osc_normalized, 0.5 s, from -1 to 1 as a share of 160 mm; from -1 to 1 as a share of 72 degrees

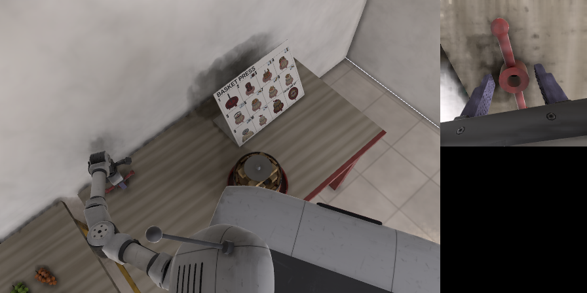R 811 -280 747, 0 0 -100, -86 51 0, 58. Base. Camera 112 29 2147, 22 -39 -90, -94 -35 -8

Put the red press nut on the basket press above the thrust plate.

[0.003, -0.001, -0.027, 0.000, 0.000, 0.000, 0.67, 0.000, 0.000, 0.000]
